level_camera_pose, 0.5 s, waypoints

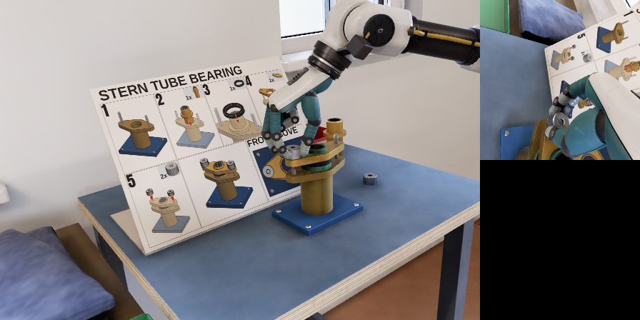R 71 241 684, 0 100 -1, -100 0 -2, 16, tips 17 32 124, 25 60 124, 8 66 126, -10 43 56, -22 42 51. Base. Camera 383, -3 34 94, 100 9 0
R518560421500600499400500498016t500500500i500500500m500500500r500500500l500500500 B500500500

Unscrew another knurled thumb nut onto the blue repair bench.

R517560422500600499407500463001t498521493i497491497m497488495r500499500
